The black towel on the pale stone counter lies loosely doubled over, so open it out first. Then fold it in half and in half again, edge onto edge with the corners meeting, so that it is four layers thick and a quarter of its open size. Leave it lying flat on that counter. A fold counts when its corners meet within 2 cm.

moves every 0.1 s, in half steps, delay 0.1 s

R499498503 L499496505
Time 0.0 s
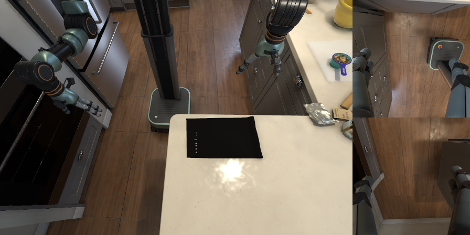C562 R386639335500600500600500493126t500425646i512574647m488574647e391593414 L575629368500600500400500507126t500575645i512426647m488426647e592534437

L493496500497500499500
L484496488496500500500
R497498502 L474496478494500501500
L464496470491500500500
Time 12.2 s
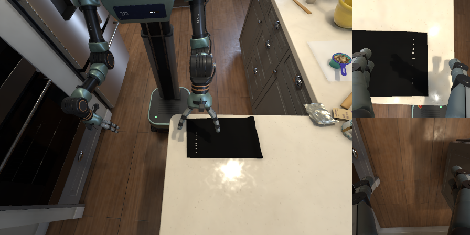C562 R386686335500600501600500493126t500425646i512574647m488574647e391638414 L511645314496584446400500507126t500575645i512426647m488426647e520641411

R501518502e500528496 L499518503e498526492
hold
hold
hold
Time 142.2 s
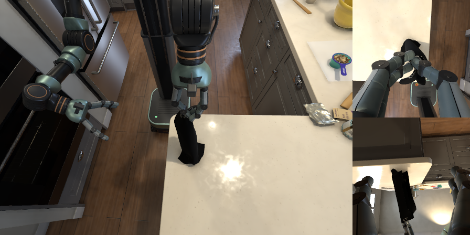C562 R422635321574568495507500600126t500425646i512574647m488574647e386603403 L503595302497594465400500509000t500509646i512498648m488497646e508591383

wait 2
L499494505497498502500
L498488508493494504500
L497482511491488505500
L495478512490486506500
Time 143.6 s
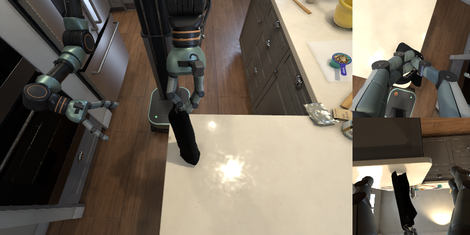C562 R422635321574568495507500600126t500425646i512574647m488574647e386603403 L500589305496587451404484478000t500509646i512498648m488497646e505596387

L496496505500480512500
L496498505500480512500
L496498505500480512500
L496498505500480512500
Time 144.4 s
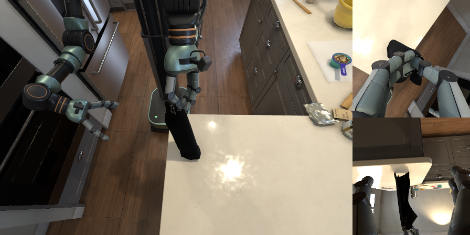C562 R422635321574568495507500600126t500425646i512574647m488574647e386603403 L498589306496587450419468450000t500509646i512498648m488497646e503597388

L497498506500480512500
L497498506500480512500
L496498505500480512500
L496498505500480512500
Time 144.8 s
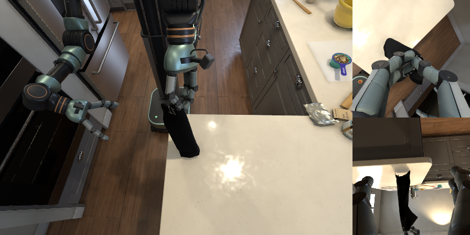C562 R422635321574568495507500600126t500425646i512574647m488574647e386603403 L497589307496586450431461439000t500509646i512498648m488497646e502597389

L496498505500480512500
L498498504500480512500
L498498504500480512500
L498498504500480512500
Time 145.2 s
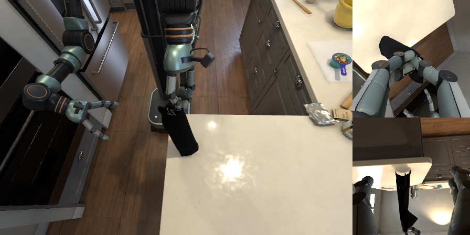C562 R422635321574568495507500600126t500425646i512574647m488574647e386603403 L496589307496586449445456429000t500509646i512498648m488497646e500597390

L498496504499480510500
L499496503500482509500
L499498503500488509500
L499498503500490507500
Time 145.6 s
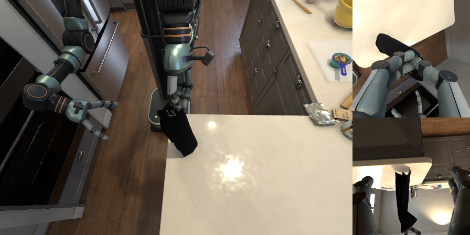C562 R422635321574568495507500600126t500425646i512574647m488574647e386603403 L495589307496586449460452422000t500509646i512498648m488497646e499597390

hold
hold
hold
hold
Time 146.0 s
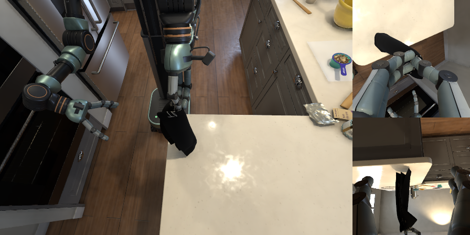C562 R422635321574568495507500600126t500425646i512574647m488574647e386603403 L495589307496586449463451421000t500509646i512498648m488497646e499598390

hold
hold
hold
hold
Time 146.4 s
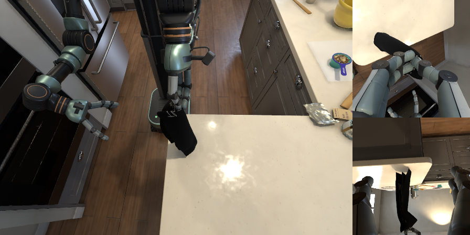C562 R422635321574568495507500600126t500425646i512574647m488574647e386603403 L495589307496586449463451421000t500509646i512498648m488497646e499598390

hold
hold
hold
hold
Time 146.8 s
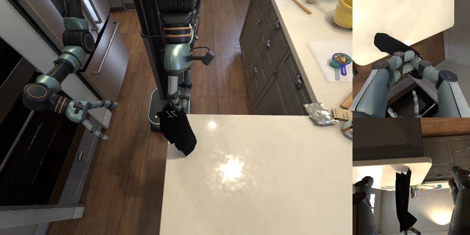C562 R422635321574568495507500600126t500425646i512574647m488574647e386603403 L495589307496586449463451421000t500509646i512498648m488497646e499598390

hold
hold
L501498502
L504500502
L509504504501502502500
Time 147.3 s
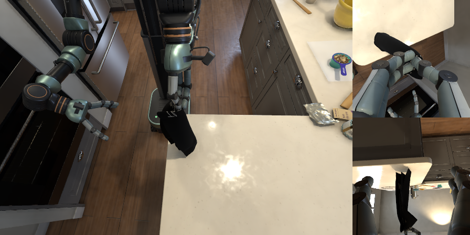C562 R422635321574568495507500600126t500425646i512574647m488574647e386603403 L495589307496586449463451421000t500509646i512498648m488497646e499598390

L516508504503504501500
L524512505503506501500
L524514505504506502500
L524512502504506502500
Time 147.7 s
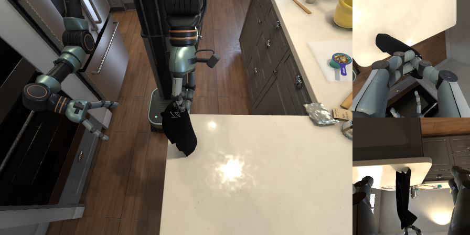C562 R422635321574568495507500600126t500425646i512574647m488574647e386603403 L498591307494587450461452421000t500509646i512498648m488497646e504599390

L524512502504506502500
L524514502504506502500
L525514504504506502500
L525512504502506503500
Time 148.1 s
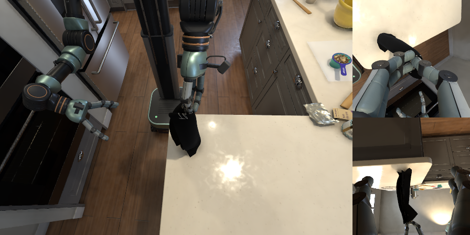C562 R422635321574568495507500600126t500425646i512574647m488574647e386603403 L503594307491588453459454421000t500509646i512498648m488497646e513599390

L525512504502504503500
L527512503504504502500
L526512501504504502500
L524512502502504503500
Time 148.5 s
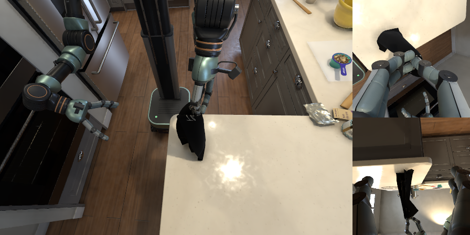C562 R422635321574568495507500600126t500425646i512574647m488574647e386603403 L508597307487589456457455422000t500509646i512498648m488497646e522599391

L525512504504504502500
L525512504504504502500
L524510502502504503500
L522508501502502503500
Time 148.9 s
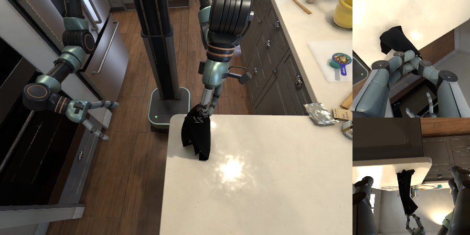C562 R422635321574568495507500600126t500425646i512574647m488574647e386603403 L515601307484590459455456422000t500509646i512498648m488497646e530599393

L517506502501502502500
L513504502
L506500503
L502498503502500499500
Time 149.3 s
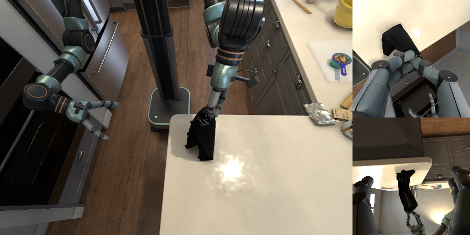C562 R422635321574568495507500600126t500425646i512574647m488574647e386603403 L519603307482590460454456422000t500509646i512498648m488497646e535598394

hold
hold
hold
hold
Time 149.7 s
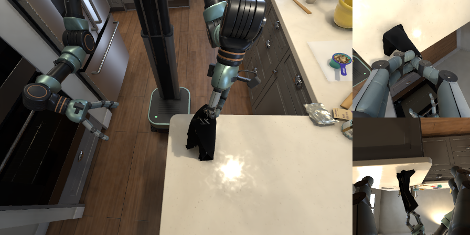C562 R422635321574568495507500600126t500425646i512574647m488574647e386603403 L519603307482590461454457422000t500509646i512498648m488497646e535598394

hold
hold
hold
hold
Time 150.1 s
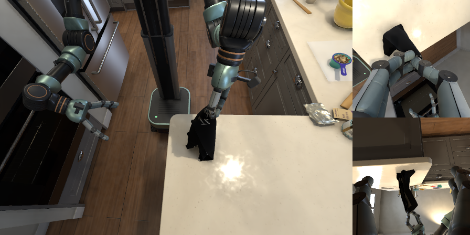C562 R422635321574568495507500600126t500425646i512574647m488574647e386603403 L519603307482590461454457422000t500509646i512498648m488497646e535598394

hold
hold
hold
hold
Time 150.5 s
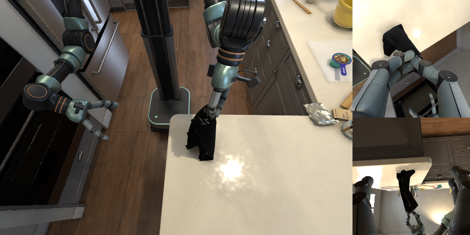C562 R422635321574568495507500600126t500425646i512574647m488574647e386603403 L519603307482590461454457422000t500509646i512498648m488497646e535598394

hold
hold
hold
hold
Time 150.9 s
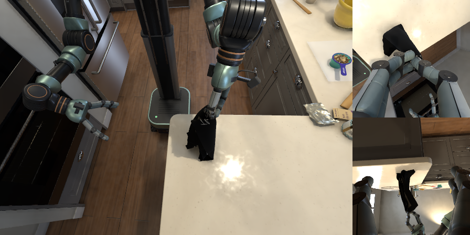C562 R422635321574568495507500600126t500425646i512574647m488574647e386603403 L519603307482590461454457422000t500509646i512498648m488497646e535598394

hold
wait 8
L507496500502502499500
L517496497502502496500
L528496496505502493500
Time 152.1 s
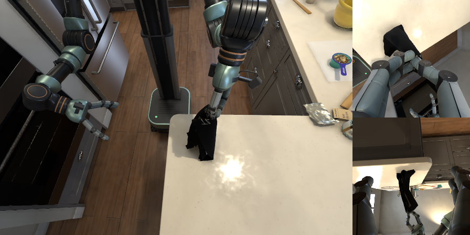C562 R422635321574568495507500600126t500425646i512574647m488574647e386603403 L520603307482591462453458422000t500509646i512498648m488497646e535598393

L535496494507502492500
L539492492508504491500
L538490490509504488500
L536492491509502488500
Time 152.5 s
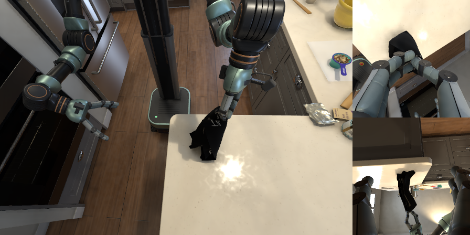C562 R422635321574568495507500600126t500425646i512574647m488574647e386603403 L528602305488594467449466421000t500509646i512498648m488497646e537594390

L535494494509502488500
L533496497509504492500
L531496498511504496500
L530494497514502497500
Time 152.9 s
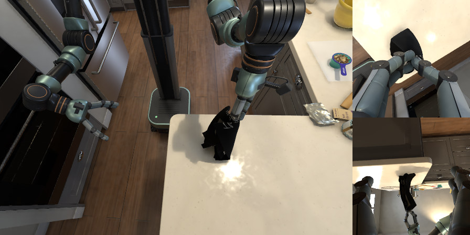C562 R422635321574568495507500600126t500425646i512574647m488574647e386603403 L536601303493597475445476420000t500509646i512498648m488497646e538588385

L528494496515502498500
L521496497512502500500
L513498499507500500500
L505498501
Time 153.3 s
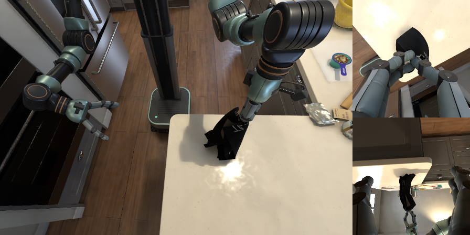C562 R422635321574568495507500600126t500425646i512574647m488574647e386603403 L542601302494599485443484419000t500509646i512498648m488497646e538582381

hold
L499496503499500498500
L499498503
hold
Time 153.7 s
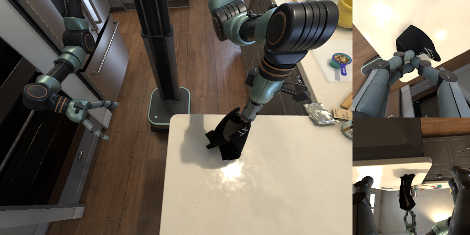C562 R422635321574568495507500600126t500425646i512574647m488574647e386603403 L543601302494599486444485419000t500509646i512498648m488497646e538580380

hold
hold
hold
L498496504
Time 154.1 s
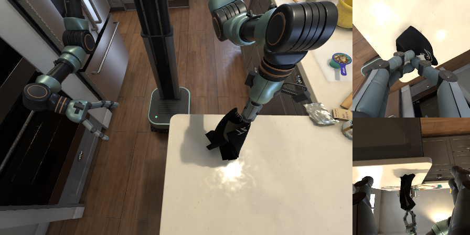C562 R422635321574568495507500600126t500425646i512574647m488574647e386603403 L543601302494599486444485419000t500509646i512498648m488497646e538581380

hold
hold
hold
hold
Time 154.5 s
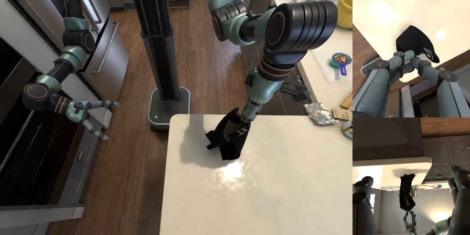C562 R422635321574568495507500600126t500425646i512574647m488574647e386603403 L542601302494599486444485419000t500509646i512498648m488497646e538581380

hold
hold
hold
hold
